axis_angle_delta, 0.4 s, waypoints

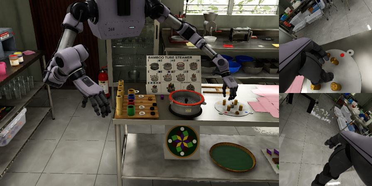R 481 -310 333, 0 0 -100, 82 57 0, 96, tips 15 -12 123, 26 105 124, 5 106 125, -16 106 122, -40 102 103. L 311 656 88, -1 0 -100, -100 6 0, 34, tips 15 -22 124, 23 -72 125, 5 -71 125, -11 -40 66, -27 -38 59. Base. Camera 1320 -565 806, -79 43 -43, 48 88 0

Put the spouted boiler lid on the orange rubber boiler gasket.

right position: 0.0 0.0 0.0; thumb: 0.0 0.0 0.0; index: 0.0 0.0 0.0; ring: 0.0 0.0 0.0
left position: 0.6 1.2 -0.6; rotation: 0.02 -0.01 1.00 26.3; gripper: 3.4; thumb: 0.0 0.0 0.0; index: 0.0 0.0 0.0; middle: 0.0 0.0 0.0; ring: 0.0 0.0 0.0; little: -0.1 0.0 -0.1
base: 0.0 0.0 0.0
